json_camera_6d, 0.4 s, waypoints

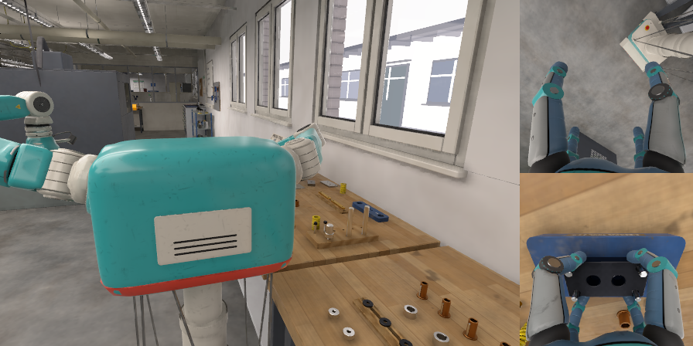R 33 124 1401, 0 97 25, 72 -18 67, 77, tips 0 -45 123, 45 0 123, 0 45 123, -46 0 123. L -614 20 867, -1 97 26, 96 -7 28, 126, tips 0 73 123, 73 0 123, 0 -73 123, -73 0 123. Base. Camera 529, 1 -97 -26
{"right": {"position": [0.033, 0.124, 1.401], "rotation": [-0.697, -0.180, 0.694, 0.717, -0.175, 0.675], "gripper": 0.077, "thumb": [0.000, -0.045, 0.123], "index": [0.045, 0.000, 0.123], "middle": [0.000, 0.045, 0.123], "ring": [-0.046, 0.000, 0.123]}, "left": {"position": [-0.614, 0.020, 0.867], "rotation": [-0.291, -0.250, 0.924, 0.957, -0.065, 0.284], "gripper": 0.126, "thumb": [0.000, 0.073, 0.123], "index": [0.073, 0.000, 0.123], "middle": [0.000, -0.073, 0.123], "ring": [-0.073, 0.000, 0.123]}, "base": [0.000, 0.000, 0.000]}

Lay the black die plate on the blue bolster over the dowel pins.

{"right": {"position": [0.033, 0.128, 1.401], "rotation": [-0.697, -0.181, 0.694, 0.717, -0.177, 0.674], "gripper": 0.062, "thumb": [0.000, -0.009, 0.110], "index": [-0.007, 0.004, 0.098], "middle": [0.000, -0.007, 0.096], "ring": [0.006, 0.004, 0.097]}, "left": {"position": [-0.614, 0.020, 0.867], "rotation": [-0.291, -0.251, 0.923, 0.957, -0.066, 0.284], "gripper": 0.126, "thumb": [0.000, 0.073, 0.123], "index": [0.073, 0.000, 0.123], "middle": [0.000, -0.073, 0.123], "ring": [-0.073, 0.000, 0.123]}, "base": [0.000, 0.000, 0.000]}
